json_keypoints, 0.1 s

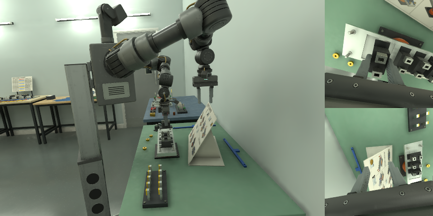R 450 -271 362, 0 0 -100, -94 35 0, 44. L 369 79 165, 0 1 -100, -25 -97 -1, 35. Base. Camera -49 -1048 552, 33 92 -23, 94 -35 -6
{"right": {"points": [449.6, -270.7, 481.6, 480.0, -282.4, 361.7, 419.6, -260.0, 361.5]}, "left": {"points": [368.2, 77.3, 284.5, 361.8, 51.7, 164.3, 375.6, 105.4, 164.9]}, "base": [0.0, 0.0, 0.000]}

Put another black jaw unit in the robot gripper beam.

{"right": {"points": [449.4, -270.0, 482.0, 479.8, -281.7, 362.1, 419.4, -259.2, 361.9]}, "left": {"points": [357.2, 59.8, 261.9, 353.7, 50.7, 141.9, 360.4, 69.5, 141.9]}}
